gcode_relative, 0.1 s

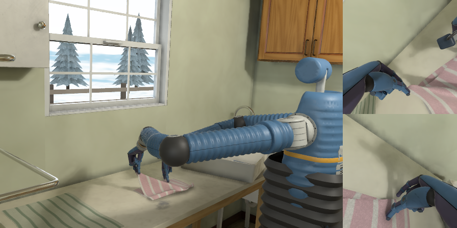R 733 215 17, -7 4 -100, 88 -47 -8, 27, tips 14 10 144, 15 71 142, 6 34 79, -9 32 70. L 722 456 117, -5 0 -100, -100 0 5, 0, tips 17 -33 144, 16 -49 142, 6 -38 67, -9 -35 57. Camera -521 1585 703, 66 -73 -16, -73 -68 5

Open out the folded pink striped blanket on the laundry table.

T1 G91 G1 X0.0 Y0.0 Z0.0 A0.1 B0.2 C0.0 S27.4
T1 M100 (thumb) 1.6 1.5 0.3
